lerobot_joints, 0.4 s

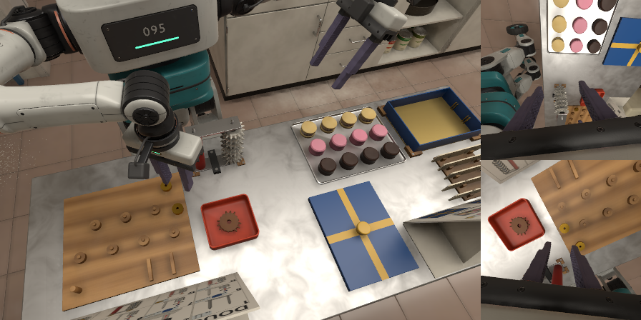R joints 110 23 -95 98 -72 90 -64, 430 -61 1002, 0 1 -100, -67 -74 -1, 40. L joints -16 103 44 105 132 -98 126, 355 331 1114, 4 -42 -91, 100 9 0, 72. Torso joints 330. Base. Camera 741 -61 1573, -46 22 -86, 40 92 2
{"right_j1.pos": 109.9, "right_j2.pos": 23.2, "right_j3.pos": -95.2, "right_j4.pos": 97.6, "right_j5.pos": -71.7, "right_j6.pos": 90.0, "right_j7.pos": -64.2, "right_grip.pos": 31, "left_j1.pos": -16.4, "left_j2.pos": 103.1, "left_j3.pos": 43.7, "left_j4.pos": 104.5, "left_j5.pos": 131.7, "left_j6.pos": -98.0, "left_j7.pos": 126.0, "left_grip.pos": 56, "t1.pos": 329.9, "forward.pos": 0.0, "left.pos": 0.0, "turn_left.pos": 0.0}

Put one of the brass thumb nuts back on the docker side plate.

{"right_j1.pos": 103.3, "right_j2.pos": 26.2, "right_j3.pos": -97.5, "right_j4.pos": 99.0, "right_j5.pos": -79.0, "right_j6.pos": 86.7, "right_j7.pos": -84.3, "right_grip.pos": 31, "left_j1.pos": -16.4, "left_j2.pos": 103.1, "left_j3.pos": 43.6, "left_j4.pos": 104.5, "left_j5.pos": 131.7, "left_j6.pos": -98.0, "left_j7.pos": 125.9, "left_grip.pos": 56, "t1.pos": 329.9, "forward.pos": -0.1, "left.pos": 0.0, "turn_left.pos": 0.0}
